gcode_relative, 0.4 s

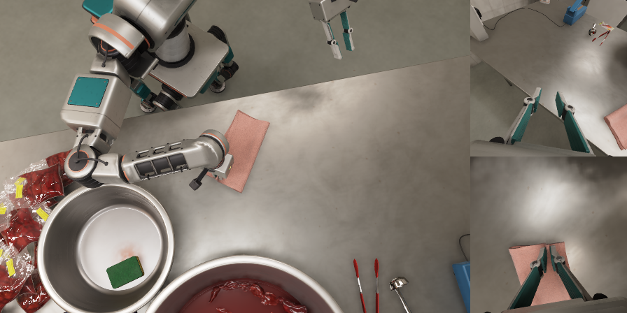R 567 -405 24, 6 -1 -100, -98 -19 -6, 9. L 686 95 191, 63 -22 -74, -33 -94 0, 36. Camera 748 -588 1219, -14 21 -97, 83 55 0

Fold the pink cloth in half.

T1 G91 G1 X2.8 Y0.9 Z1.5 A-0.2 B0.8 C0.0 S6.9
